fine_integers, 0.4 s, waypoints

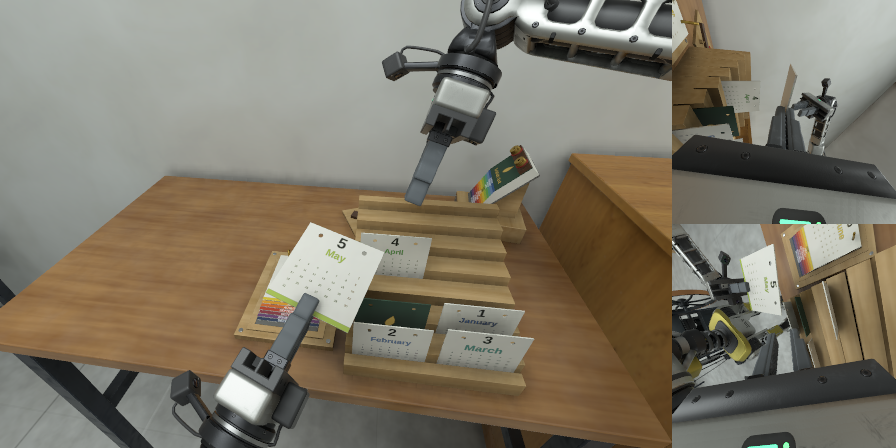R 395 -240 276, -20 43 -88, 75 -51 -42, 18. L 352 -82 177, 63 -71 31, -31 14 94, 1. Base. Head -21 37. Camera 121 -31 475, 75 -28 -60, -35 -94 0
39504,-23981,27649,-23728,-11760,-231,1819,35187,-8186,17729,12364,3746,7485,68,0,0,0,-3602,6418

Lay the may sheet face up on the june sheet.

42587,-24583,21082,-26597,-15797,84,1819,45335,-8373,11439,14629,7728,7760,37,-9,-2,2,-3584,6415
